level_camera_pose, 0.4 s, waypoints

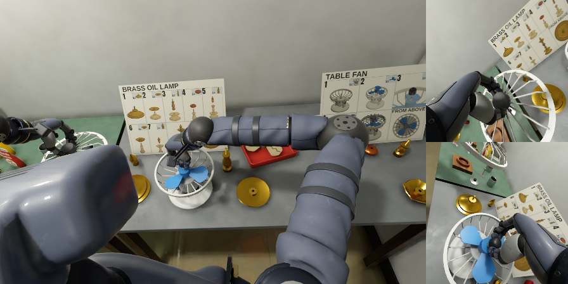R -157 633 460, 0 100 0, -80 0 59, 19, tips 15 28 124, 24 61 125, 6 64 126, -10 43 56, -22 42 51. L -492 532 464, 0 100 0, -8 0 -100, 32, tips 15 -21 124, 25 -68 125, 7 -68 125, -10 -43 56, -22 -42 51. Camera 820, -6 76 65, 100 8 0
R461658365500600500420500559019t500500500i500500500m500500500r500500500l500500500 L377633366500600500492500400032t500500500i500500500m500500500r500500500l500500500

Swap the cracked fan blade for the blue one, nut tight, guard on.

R461659365500600500421500561004t500510497i499497499m500493497r501499500l501499501 L377633366501600500492500400018t504464487i496519494m499516494r500500501
